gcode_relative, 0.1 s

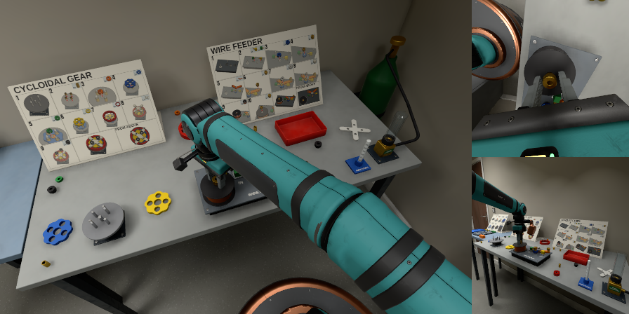R 471 178 106, 0 -1 -100, 84 54 0, 32. Camera 16 186 734, 64 -10 -76, -22 -97 -6

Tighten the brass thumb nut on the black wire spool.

G91 G1 X-1.1 Y-0.2 Z14.8 A0.3 B-0.5 C0.4 S38.9
